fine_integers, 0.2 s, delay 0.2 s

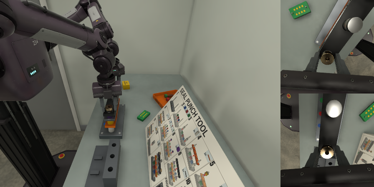R 442 -89 1015, -1 0 -100, 98 22 -1, 40. L 443 94 1018, 0 0 -100, -89 -45 0, 40. Base. Camera 551 -583 1401, 4 85 -53, 100 -3 3
44240,-8921,101540,-19598,-24467,39,3970,44250,9439,101805,-26732,16472,16,3977,0,0,0

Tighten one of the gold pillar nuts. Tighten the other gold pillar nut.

44257,-8948,101532,-7195,-30535,-35,3969,44295,9459,101750,-31195,3480,14,3977,-13,11,-1
